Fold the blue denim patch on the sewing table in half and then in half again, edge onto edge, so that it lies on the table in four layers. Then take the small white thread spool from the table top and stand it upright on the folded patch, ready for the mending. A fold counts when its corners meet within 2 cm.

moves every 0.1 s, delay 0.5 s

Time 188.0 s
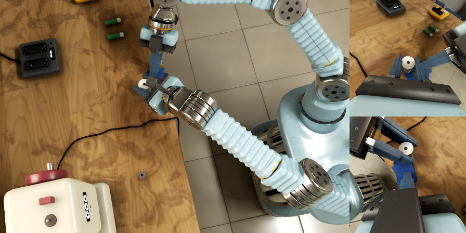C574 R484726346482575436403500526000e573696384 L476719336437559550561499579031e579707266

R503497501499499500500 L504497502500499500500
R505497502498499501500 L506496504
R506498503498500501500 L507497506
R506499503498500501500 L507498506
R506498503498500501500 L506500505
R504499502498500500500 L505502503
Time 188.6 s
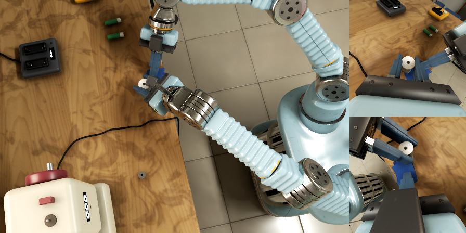C574 R484726346482575436403500526000e573696384 L476719336437559550561499579031e579707266

L504503501
L502503500
L501504499
L500503499
R501498499 L500502499
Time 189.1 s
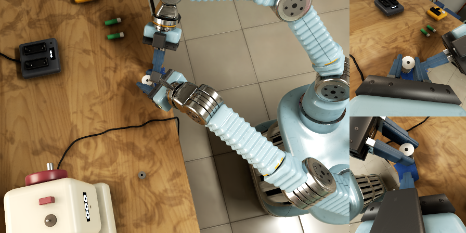C574 R486726347482572433403499526000e576695386 L478719338436559549560499580031e580706266

L501501499
L501501499
hold
hold
hold
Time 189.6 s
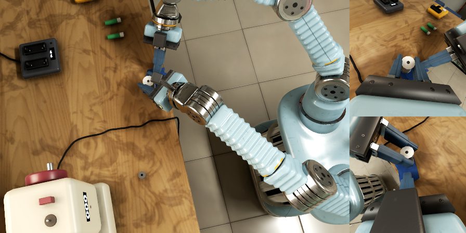C574 R486726347482572433403500526000e576695387 L478721339436559549560499580031e580705265

L500499499500499501500
L499499499500498501500
L499499500
L499498500
L499499499
L498499499
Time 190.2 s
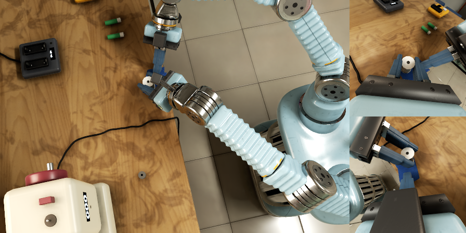C574 R486726347482572433403500526000e576695387 L478722339436559549560499580031e580705264

hold
L499499500
hold
hold
hold
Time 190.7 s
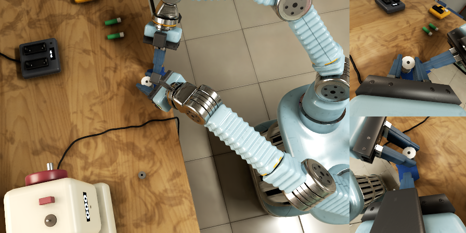C574 R486726347482572433403500526000e576695387 L477722338435559548559499581031e580706265

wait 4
R501496501 L501497500499499500500
R502494503
R502491506 L502495500
R502488509 L503495499
R502485513 L504494500
R502485516500500500540 L505494502
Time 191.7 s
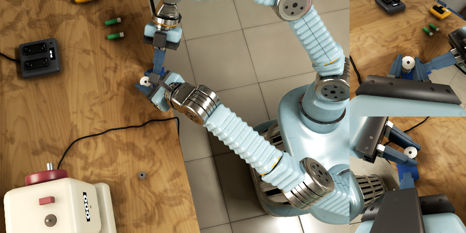C574 R486726347482572433403500526000e576695387 L476722339435558548559499581031e579707266

R503486518500500500540 L505495503
R503489518501500500540 L505497503
R503491516501500500540 L504499502
R503494513500500500540 L503500501
R502496507500500500529 L502501501
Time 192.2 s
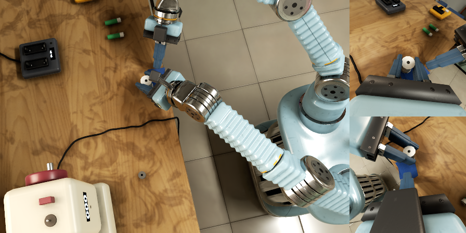C574 R486723350482572433403500526000e576695387 L477721339434559547558500581031e580706267

L502501500
R501498499 L501501499
hold
hold
hold
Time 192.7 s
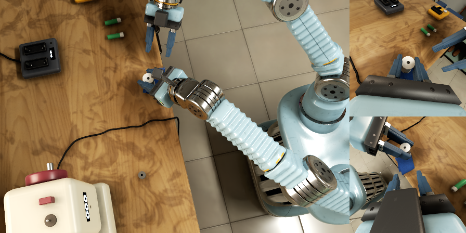C574 R487718359482572433403500526055e575697388 L478720340434559547558500581031e580705267

L502498499501500500506
hold
hold
L501499500
hold
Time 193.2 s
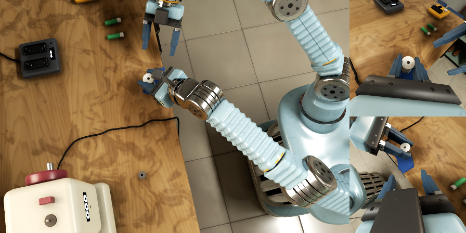C574 R488717360482572433403500526069e574697388 L478721340434559547558500581031e580705267

hold
hold
hold
L501498499500500500507
hold
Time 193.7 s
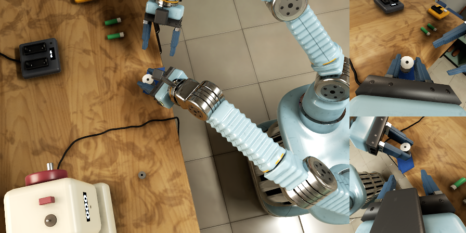C574 R488717360482572433403500526069e574697388 L478721340435559548558499581037e580705267

hold
hold
hold
hold
L502498499500500501526
hold
